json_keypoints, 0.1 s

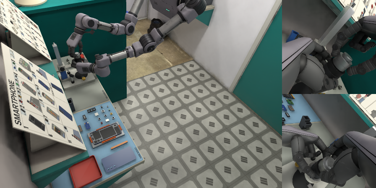R 645 -151 1051, 2 0 -100, 94 34 2, 33, tips 15 23 124, 23 71 126, 5 71 125, -11 40 59, -27 37 54. L 648 -146 1008, -12 -97 -23, -99 13 -2, 37, tips 15 -21 124, 23 -74 125, 5 -73 125, -12 -43 56, -28 -40 51. Base. Camera 976 945 1857, -43 -53 -73, -81 59 5
{"right": {"points": [642.1, -151.7, 1170.7, 620.0, -160.3, 1050.1, 669.5, -142.6, 1051.3], "thumb": [15.5, 23.4, 124.2], "index": [22.6, 70.9, 125.7], "middle": [5.0, 71.0, 125.5], "ring": [-11.5, 40.1, 59.1], "little": [-27.1, 37.3, 53.8]}, "left": {"points": [662.6, -29.8, 1035.2, 619.4, -142.0, 1007.3, 676.1, -149.6, 1008.7], "thumb": [14.6, -21.3, 124.0], "index": [22.9, -73.7, 124.9], "middle": [5.0, -73.5, 125.0], "ring": [-11.8, -43.2, 55.9], "little": [-27.7, -39.9, 51.2]}, "base": [0.0, 0.0, 0.000]}

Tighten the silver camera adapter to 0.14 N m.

{"right": {"points": [641.6, -152.4, 1170.7, 623.2, -171.3, 1050.3, 664.9, -133.0, 1051.2], "thumb": [15.5, 19.8, 124.3], "index": [23.1, 74.5, 125.7], "middle": [5.0, 74.0, 125.4], "ring": [-11.6, 40.1, 59.3], "little": [-27.3, 37.2, 54.0]}, "left": {"points": [662.4, -29.8, 1034.6, 626.2, -142.8, 1006.8, 668.6, -148.5, 1007.8], "thumb": [17.5, -51.1, 115.1], "index": [22.9, -61.4, 123.0], "middle": [5.0, -57.3, 120.0], "ring": [-11.7, -43.3, 56.0], "little": [-27.5, -40.1, 51.2]}}
